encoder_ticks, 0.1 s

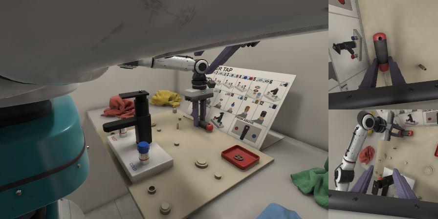R joints 96 41 -78 93 -58 69 -128, 482 -26 330, 0 71 -71, 0 -71 -71, 56. L joints 78 5 -87 26 87 -79 -70, 637 140 25, 0 -8 -100, -100 0 0, 28. Torso joints 354. Base. Camera 117 -397 382, 49 79 -36, 85 -53 -2
3144,2513,1161,3110,1394,2833,594,56,2938,2105,1059,2343,3040,1152,1254,28,354,0,0,2048

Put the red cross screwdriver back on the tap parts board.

3144,2513,1161,3110,1394,2833,594,56,2938,2105,1059,2344,3040,1152,1254,42,354,0,0,2048
